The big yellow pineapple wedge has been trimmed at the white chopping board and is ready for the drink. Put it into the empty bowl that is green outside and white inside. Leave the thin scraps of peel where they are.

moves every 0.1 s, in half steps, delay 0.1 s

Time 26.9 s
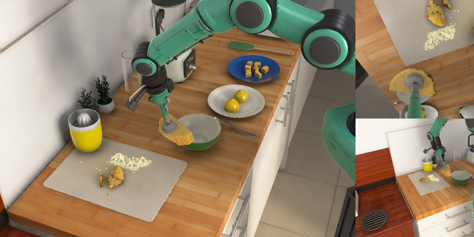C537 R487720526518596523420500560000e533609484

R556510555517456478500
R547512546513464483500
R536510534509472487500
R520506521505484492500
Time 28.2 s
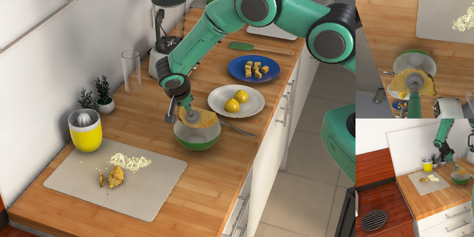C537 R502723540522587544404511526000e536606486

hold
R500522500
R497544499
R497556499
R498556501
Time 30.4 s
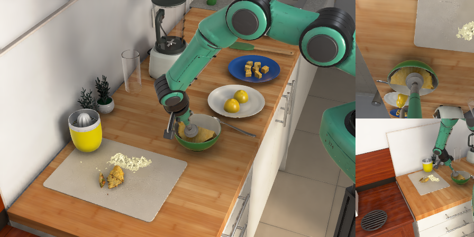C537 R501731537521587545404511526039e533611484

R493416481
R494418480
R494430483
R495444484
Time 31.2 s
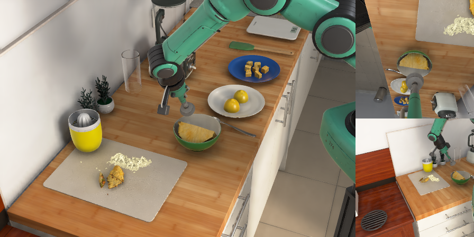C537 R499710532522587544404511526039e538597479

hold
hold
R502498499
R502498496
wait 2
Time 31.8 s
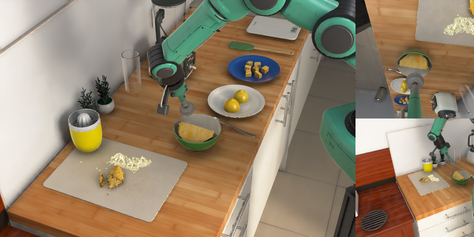C537 R498710532522587544404511526039e538597479

hold
hold
hold
hold
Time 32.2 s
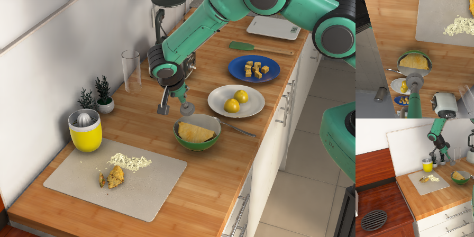C537 R499710532522587544404511526039e538597479

hold
hold
hold
hold
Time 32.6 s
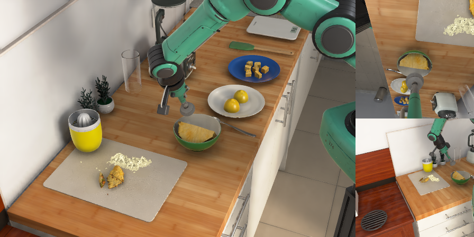C537 R499710532522587544404511526039e538597479

done
